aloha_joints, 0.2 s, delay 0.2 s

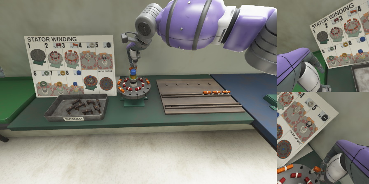R joints 139 20 -100 75 82 -57 40, 668 1 143, 2 1 -100, 93 37 2, 1, tips 15 35 124, 17 57 126, 6 45 64, -10 42 56. L joints 151 83 -93 111 73 -88 50, 495 418 204, 0 0 -100, -91 -42 0, 21, tips 15 -22 124, 15 -71 125, 6 -43 74, -10 -40 66. Torso joints 306. Base. Head -3 41. Camera 202 -3 385, 75 -3 -66, -4 -100 0
[2.631, 1.441, -1.617, 1.934, 1.265, -1.535, 0.881, 0.21, 0.015, -0.022, 0.124, 0.015, -0.071, 0.125, 0.006, -0.043, 0.074, -0.010, -0.040, 0.066, 2.430, 0.343, -1.753, 1.315, 1.425, -0.998, 0.696, 0.01, 0.015, 0.035, 0.124, 0.017, 0.057, 0.126, 0.006, 0.045, 0.064, -0.010, 0.042, 0.056, 0.306, 0.000, 0.000, 0.000, -0.044, 0.716]

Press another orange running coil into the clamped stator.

[2.633, 1.442, -1.615, 1.933, 1.268, -1.537, 0.879, 0.21, 0.015, -0.022, 0.124, 0.015, -0.071, 0.125, 0.006, -0.043, 0.074, -0.010, -0.040, 0.066, 2.413, 0.276, -1.790, 1.299, 1.393, -0.955, 0.752, 0.00, 0.017, 0.052, 0.117, 0.019, 0.040, 0.119, 0.006, 0.045, 0.063, -0.010, 0.043, 0.056, 0.305, 0.000, 0.000, 0.000, -0.045, 0.716]
